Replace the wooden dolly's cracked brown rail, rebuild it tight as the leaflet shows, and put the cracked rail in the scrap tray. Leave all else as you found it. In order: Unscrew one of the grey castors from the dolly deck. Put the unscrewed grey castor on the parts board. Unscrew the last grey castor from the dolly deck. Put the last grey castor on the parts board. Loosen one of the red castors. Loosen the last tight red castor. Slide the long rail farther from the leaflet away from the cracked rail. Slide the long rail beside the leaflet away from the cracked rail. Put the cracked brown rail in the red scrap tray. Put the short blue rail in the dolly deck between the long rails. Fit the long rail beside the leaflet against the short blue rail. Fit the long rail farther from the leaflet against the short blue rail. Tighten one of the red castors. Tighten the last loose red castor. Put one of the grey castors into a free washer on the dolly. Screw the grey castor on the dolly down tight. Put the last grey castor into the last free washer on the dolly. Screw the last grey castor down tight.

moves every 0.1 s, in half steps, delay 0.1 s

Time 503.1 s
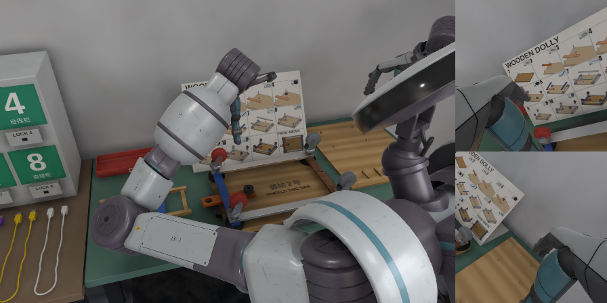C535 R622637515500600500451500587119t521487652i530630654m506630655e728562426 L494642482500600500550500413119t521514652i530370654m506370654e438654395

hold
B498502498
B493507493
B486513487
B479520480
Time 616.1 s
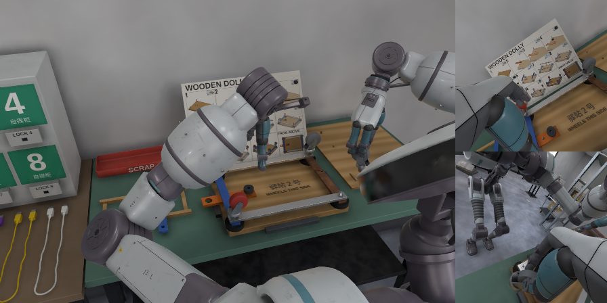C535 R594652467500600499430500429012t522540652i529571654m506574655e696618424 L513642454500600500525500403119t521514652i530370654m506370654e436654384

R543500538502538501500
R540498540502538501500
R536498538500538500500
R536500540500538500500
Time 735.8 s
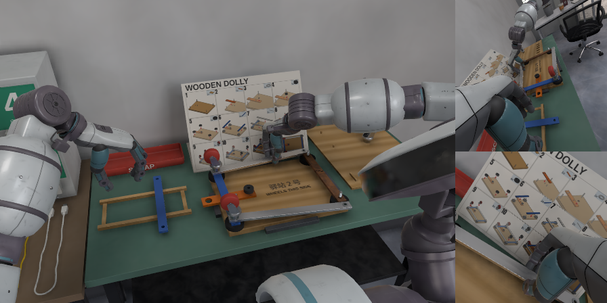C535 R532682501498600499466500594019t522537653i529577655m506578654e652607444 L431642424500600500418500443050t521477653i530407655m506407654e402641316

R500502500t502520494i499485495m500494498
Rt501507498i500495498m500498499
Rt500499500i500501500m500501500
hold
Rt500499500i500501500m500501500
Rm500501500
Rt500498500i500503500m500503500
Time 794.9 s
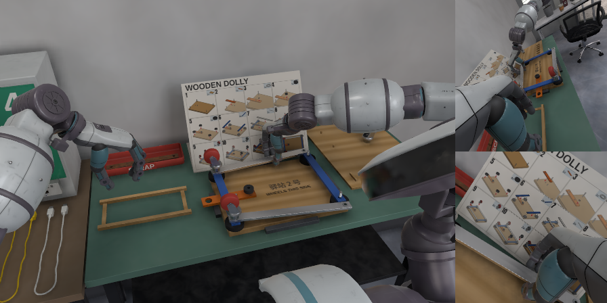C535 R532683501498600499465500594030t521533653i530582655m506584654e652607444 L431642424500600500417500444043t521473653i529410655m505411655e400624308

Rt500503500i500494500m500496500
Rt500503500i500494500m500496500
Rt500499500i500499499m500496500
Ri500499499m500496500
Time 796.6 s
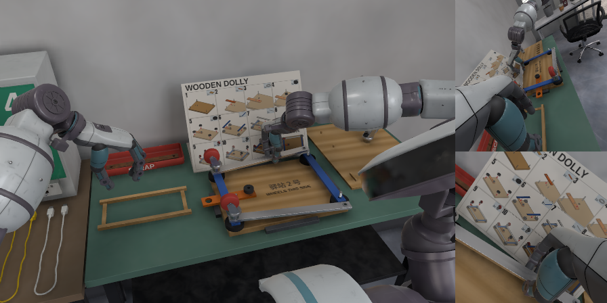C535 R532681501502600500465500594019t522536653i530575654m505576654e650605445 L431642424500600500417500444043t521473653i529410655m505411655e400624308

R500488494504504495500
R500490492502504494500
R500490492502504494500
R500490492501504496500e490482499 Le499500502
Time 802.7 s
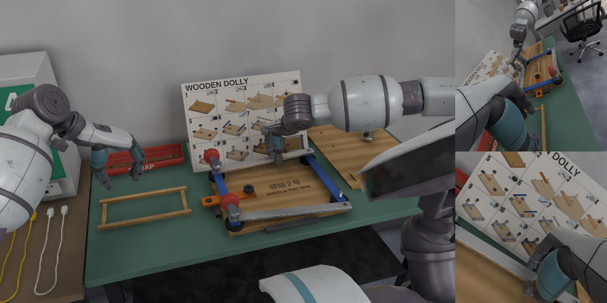C535 R534679497504600501475500597019t521536653i529575654m505576654e650602444 L431642424500600500417500444043t521473653i529410655m505411655e400624308

R502502501
R502502501499500502500
hold
R502502501499500502500
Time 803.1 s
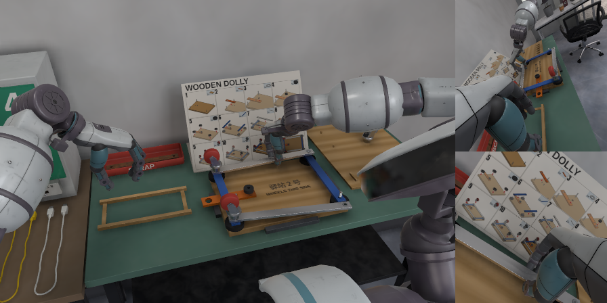C535 R534680497503600501475500597019t521536653i529575654m506576654e650603444 L431642424500600500417500444043t521473653i529410655m505411655e400624308

hold
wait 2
R503500499
R503502499499500502500
R503504499
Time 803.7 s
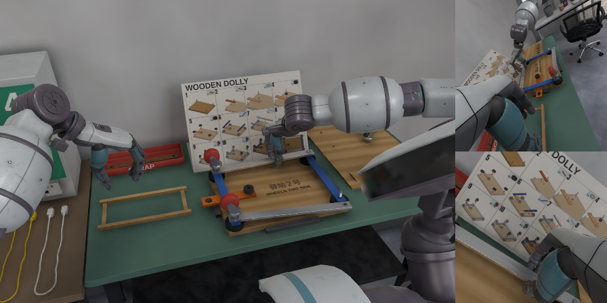C535 R534680497502600501475500597019t521536653i529575654m506576654e651604444 L431642424500600500417500444043t521473653i529410655m505411655e400624308

R502504501499500502500
R502504501499500502500
R502504501
R502504501499500502500
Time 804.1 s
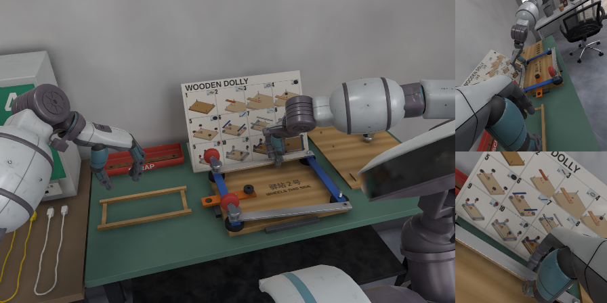C535 R534681497501600500475500597019t521536653i529575654m506576654e652604444 L431642424500600500417500444043t521473653i529410655m505411655e400624308

hold
hold
Rt501520494i500486495m500494497
Rt500507498i500495498m500498499
Rt500499500i500501500m500501500
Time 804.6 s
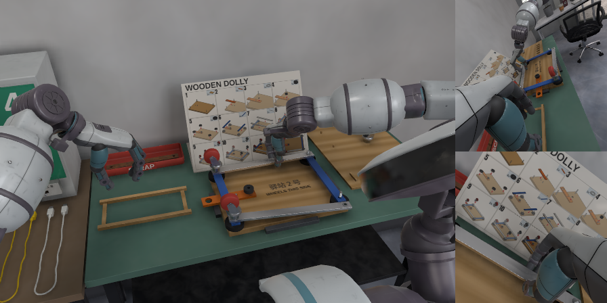C535 R534681497500600500475500597019t521536653i529575654m506576654e652605444 L431642424500600500417500444043t521473653i529410655m505411655e400624308

R500502500499500502500
Ri500501500m500501500
Rt500500499i500501500m500501500
Rt500498500i500503500m500503500
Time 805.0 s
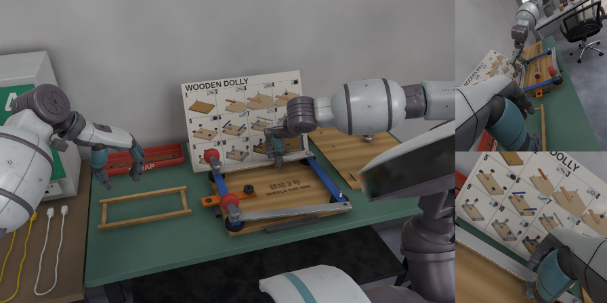C535 R534682497499600500475500597023t521534653i529577654m506578654e652605444 L431642424500600500417500444043t521473653i529410655m505411655e400624308

Rt500494500i500509500m500508500
Rt500491500i500511500m500510500
Rt500494500i500508500
Rt500498500
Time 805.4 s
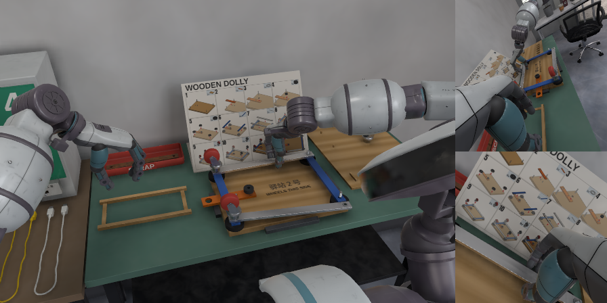C535 R534682497499600500475500597039t521527653i529587654m506586654e652605444 L431642424500600500417500444043t521473653i529410655m505411655e400624308

Rt500501500
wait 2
R500498500
R500492500
R500486500
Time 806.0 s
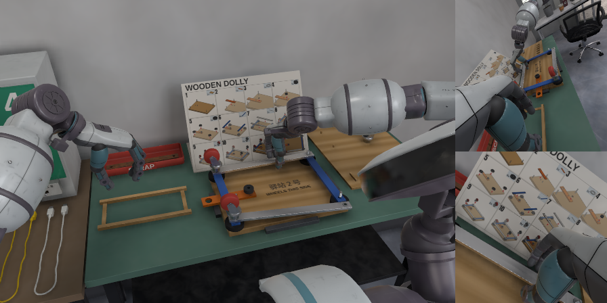C535 R534682497499600500475500597041t521527653i529588654m506588654e652605444 L431642424500600500417500444043t521473653i529410655m505411655e400624308

R500482500e501484498 Le500502500
R501480498
R501478498
R502482501
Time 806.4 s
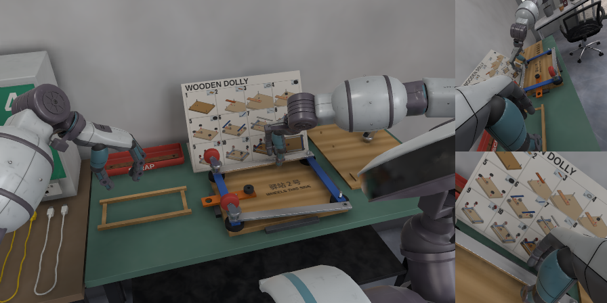C535 R534678496499600500475500597041t521527653i529588654m506589654e652603444 L431642424500600500417500444043t521473653i529410655m505411655e400624308

R501490503
R500496500
hold
hold
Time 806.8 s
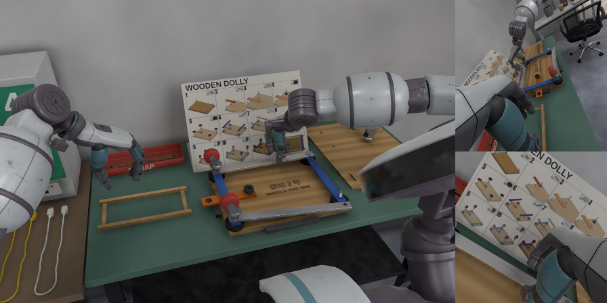C535 R534676496499600500475500597041t521527653i529588654m506589654e653602443 L431642424500600500417500444043t521473653i529410655m505411655e400624308

R505478485
R512458468501500498500
R520456448501502498500e528468486
R527474435
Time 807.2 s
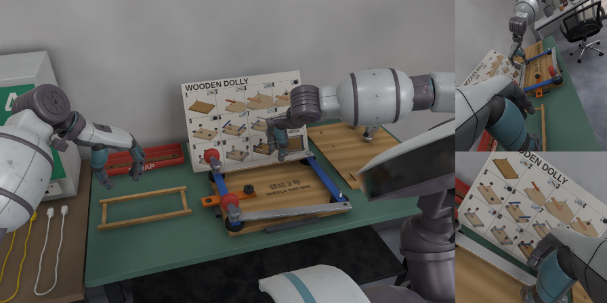C535 R536670491499600501476499597041t521527653i529588654m506589654e656598442 L431642424500600500417500444043t521473653i529410655m505411655e400624308

R528490429498504499500
R528494431e531488487
R528496429498504499500
R528496429
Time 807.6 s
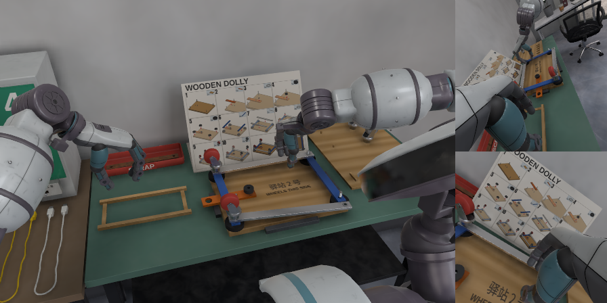C535 R542668476499600500478499598041t521527653i529588654m506589654e663596439 L431642424500600500417501444043t521473653i529410655m505411655e400624308

R526498429499504497500e522492490
R526500431 Le499506502
R526500431498504499500e518490489
R528504429498504499500
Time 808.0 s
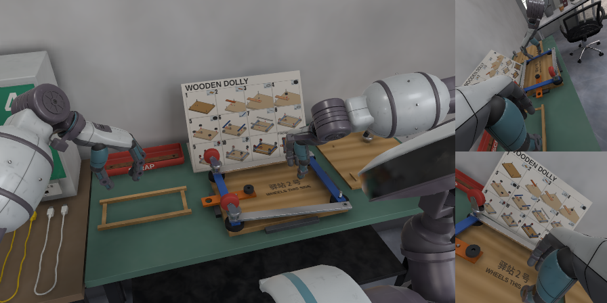C535 R547668462499600500480500598041t521527653i529588654m506589654e668595436 L431642424501600500417500444043t521473653i529410655m505411655e400624308

R530498432
R531504428499502497500e518494491
R528504429498504499500
R525510432498504499500e506494494
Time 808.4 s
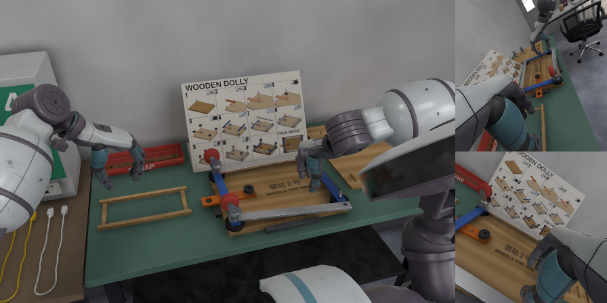C535 R553668447499600501483499598041t521527653i529588654m506589654e672594434 L431642424500600500417500444043t521473653i529410655m505411655e400624308

R519532447498504499500
R511548466
R503540482
hold
